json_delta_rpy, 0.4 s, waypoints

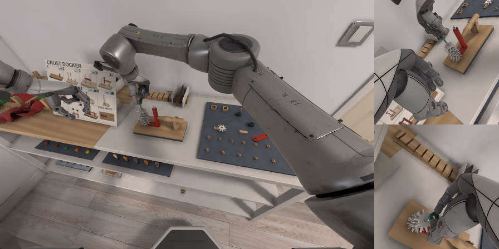R 630 218 166, -22 6 -97, 95 -21 -23, 4, tips 17 37 122, 19 65 123, 7 49 68, -11 47 60. L 511 407 203, 0 0 -100, -78 62 0, 30, tips 15 -28 135, 26 -74 136, 7 -74 135, -11 -44 71. Base. Head 0 46. Camera 136 4 531, 70 0 -72, 0 -100 0

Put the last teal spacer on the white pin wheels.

{"right": {"position": {"x": 0.1, "y": 0.3, "z": -3.7}, "rotation": {"roll": -0.1, "pitch": -0.1, "yaw": 0.0}, "grip": 0.00, "thumb": {"thumb_x": 0.0, "thumb_y": 6.0, "thumb_z": -3.0}, "index": {"index_x": 0.6, "index_y": -4.4, "index_z": -1.5}, "middle": {"middle_x": 0.0, "middle_y": -1.0, "middle_z": 0.8}, "ring": {"ring_x": 0.0, "ring_y": 0.1, "ring_z": 0.0}}, "left": {"position": {"x": -0.2, "y": -0.5, "z": 0.3}, "rotation": {"roll": -0.2, "pitch": 0.3, "yaw": -0.5}, "thumb": {"thumb_x": 0.2, "thumb_y": 0.0, "thumb_z": 0.0}, "ring": {"ring_x": 0.0, "ring_y": -0.1, "ring_z": 0.0}}, "base": {"forward": 0.3, "left": 0.2, "turn_left": 0.0}, "head": {"pan": 0.1, "tilt": 0.0}}
